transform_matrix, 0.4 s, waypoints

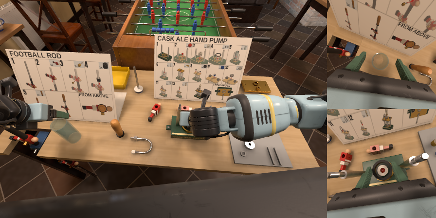R 474 -153 86, 56 -10 -82, -16 -99 0, 56. L 488 356 153, 47 -1 -88, -1 -100 0, 85. Base. Camera 175 -7 579, 58 -6 -81, -10 -100 0
right matrix: 0.809 -0.163 0.565 0.474 -0.132 -0.987 -0.097 -0.153 0.573 0.004 -0.820 0.086; gripper: 0.056
left matrix: 0.884 -0.008 0.467 0.488 -0.005 -1.000 -0.008 0.356 0.467 0.005 -0.884 0.153; gripper: 0.085
base: 0.000 0.000 0.000

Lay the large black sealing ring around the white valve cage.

right matrix: 0.809 -0.164 0.565 0.475 -0.132 -0.987 -0.097 -0.153 0.573 0.004 -0.820 0.083; gripper: 0.046
left matrix: 0.884 -0.006 0.468 0.488 -0.005 -1.000 -0.003 0.356 0.468 0.000 -0.884 0.146
